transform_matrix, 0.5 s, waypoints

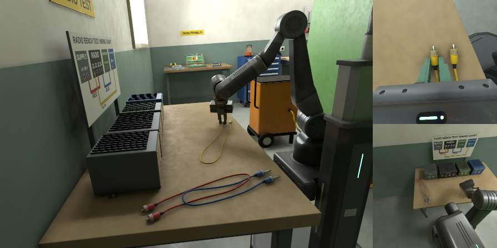R 272 364 15, 31 -13 -94, -38 -93 0, 15. Base. Camera -857 632 414, 94 -6 -33, -9 -99 -6
matrix: 0.871 -0.377 0.314 0.272 -0.354 -0.926 -0.131 0.364 0.340 0.003 -0.940 0.015; gripper: 0.015
base: 0.000 0.000 0.000

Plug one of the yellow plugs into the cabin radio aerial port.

matrix: 0.930 -0.157 0.334 0.274 -0.149 -0.988 -0.048 0.386 0.337 -0.005 -0.941 0.074; gripper: 0.000
